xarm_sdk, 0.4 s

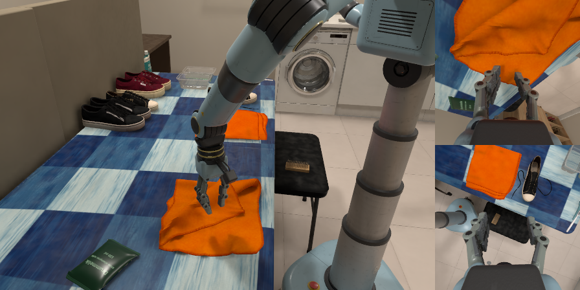R 620 -190 1118, 18 39 -90, 94 -35 3, 75. L 141 573 840, -7 -1 -100, -19 -98 2, 30. Camera -406 968 1391, 70 -52 -49, -59 -81 1
right.set_servo_cartesian([619.7, -190.4, 1118.2, 178.0, -25.5, 70.6])
right.set_gripper_position(610)
left.set_servo_cartesian([141.0, 573.0, 840.2, 178.8, 3.9, -10.8])
left.set_gripper_position(242)

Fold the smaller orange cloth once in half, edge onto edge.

right.set_servo_cartesian([619.6, -190.5, 1118.4, 178.0, -25.5, 70.6])
left.set_servo_cartesian([134.5, 527.4, 835.2, 179.5, 2.6, 5.7])
